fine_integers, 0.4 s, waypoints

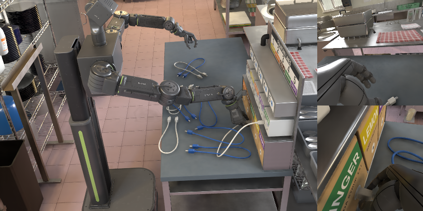R 742 -133 51, 58 38 -72, -5 -86 -50, 11, tips 15 24 104, 13 57 105, 5 38 54, -9 36 47, -19 35 43. L 512 487 192, 25 -44 -86, -87 -49 0, 27, tips 13 -19 105, 20 -59 105, 5 -59 105, -8 -34 56, -18 -33 50. Base. Camera 428 -1631 1178, -6 83 -55, 100 2 -9
74182,-13339,5111,-25245,2764,-7815,1051,1483,2425,10386,1312,5717,10521,548,3757,5352,-855,3553,4717,-1863,3489,4311,51150,48701,19244,24192,-14162,6520,2707,1291,-1946,10452,2032,-5938,10549,507,-5887,10500,-811,-3367,5554,-1814,-3269,5027,0,0,0

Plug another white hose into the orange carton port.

73854,-13569,5505,-25243,2764,-7817,1642,1309,1925,10383,1263,5871,10521,548,3718,6058,-849,3392,5175,-1779,3211,4790,51157,48698,19244,24191,-14162,6521,2718,1304,-1921,10454,2000,-5887,10538,504,-5848,10505,-862,-3368,5551,-1744,-3270,5022,2,8,1
